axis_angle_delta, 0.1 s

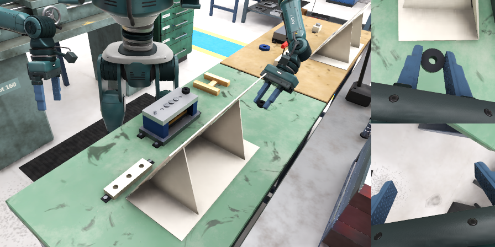R 423 -223 145, 35 0 -94, 94 -1 35, 104. L 388 438 120, 42 -57 -71, -81 -59 -2, 29. Base. Camera 1139 121 644, -77 7 -63, 5 100 5

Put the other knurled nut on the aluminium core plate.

right position: 0.0 0.0 0.1
left position: -3.2 -4.1 1.4; rotation: -0.01 0.08 -1.00 4.0; gripper: 1.5
base: 0.0 0.0 0.0
